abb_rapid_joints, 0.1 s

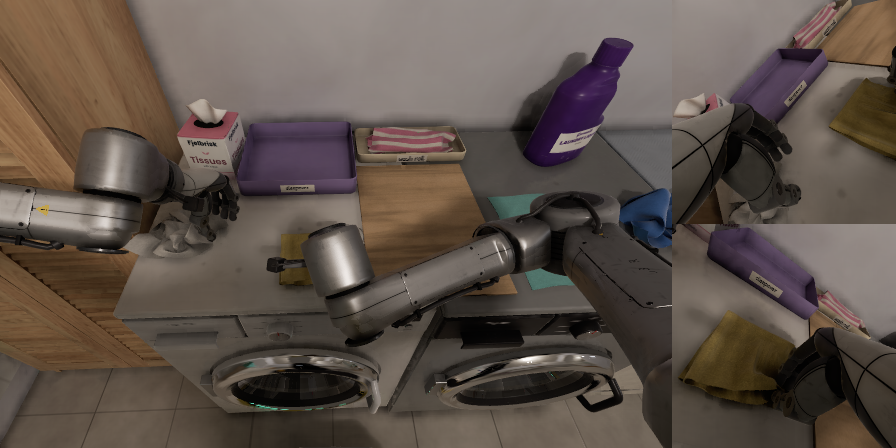R joints 61 29 -86 131 26 -110 117, 481 0 16, 2 -1 -100, 99 -15 3, 8, tips 18 44 132, 24 65 134, 6 70 135, -11 66 131. L joints 78 78 -97 140 38 -55 81, 531 217 93, -4 1 -100, -95 29 5, 40, tips 14 -23 134, 25 -79 136, 7 -79 135, -11 -79 131. Torso joints 704. Base. Head 0 49. Camera 133 2 550, 66 0 -75, 0 -100 0
T_ROB_R: MoveAbsJ [61.4,29.0,-86.3,131.5,25.6,-110.4,116.5], vmax, fine, tool0;
T_ROB_R: g_MoveTo 7.5;
T_ROB_R: Set_thumb [17.6,43.6,131.8];
T_ROB_R: Set_index [24.1,65.0,133.7];
T_ROB_R: Set_middle [6.3,69.8,134.6];
T_ROB_R: Set_ring [-10.9,66.2,131.3];
T_ROB_L: MoveAbsJ [77.6,78.3,-96.8,139.7,38.1,-55.0,81.0], vmax, fine, tool0;
T_ROB_L: g_MoveTo 39.9;
T_ROB_L: Set_thumb [14.0,-22.7,134.4];
T_ROB_L: Set_index [25.2,-78.9,135.6];
T_ROB_L: Set_middle [6.5,-78.7,135.4];
T_ROB_L: Set_ring [-11.5,-79.5,131.4];
Set_torso [704.2];
Set_base [0.0,0.0,0.0];
Set_head [0.0,48.8];

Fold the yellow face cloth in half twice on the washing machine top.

T_ROB_R: MoveAbsJ [61.4,29.0,-86.3,131.3,25.8,-110.2,116.4], vmax, fine, tool0;
T_ROB_R: g_MoveTo 13.4;
T_ROB_R: Set_thumb [16.6,38.2,132.8];
T_ROB_R: Set_index [24.2,66.8,134.4];
T_ROB_R: Set_middle [6.3,69.5,134.8];
T_ROB_R: Set_ring [-11.0,66.0,131.3];
T_ROB_L: MoveAbsJ [77.6,78.3,-96.8,139.7,38.2,-55.0,80.9], vmax, fine, tool0;
T_ROB_L: g_MoveTo 40.0;
T_ROB_L: Set_thumb [13.6,-22.6,134.4];
T_ROB_L: Set_index [25.2,-79.0,135.6];
T_ROB_L: Set_middle [6.5,-78.8,135.3];
Set_base [-0.1,-0.1,0.0];
